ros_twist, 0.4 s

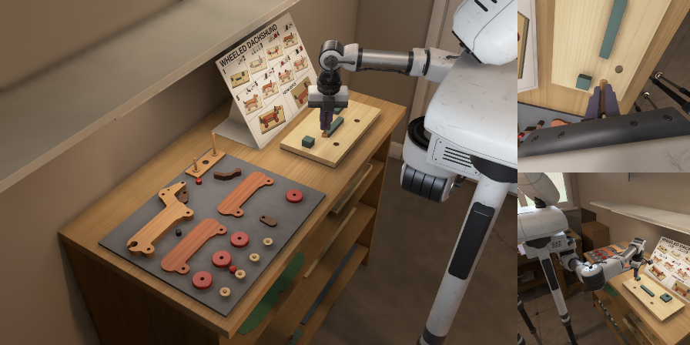R 604 -242 103, 0 0 -100, -86 -51 0, 7. Base. Camera 88 900 956, 42 -64 -64, -84 -54 -1

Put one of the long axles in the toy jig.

twist: {linear: {x: -0.058, y: -0.057, z: -0.047}, angular: {x: 0.00, y: -0.01, z: -0.03}}
gripper: {position: 0.000}
cmd_vel: {linear: {x: 0.000, y: 0.000}, angular: {z: 0.000}}
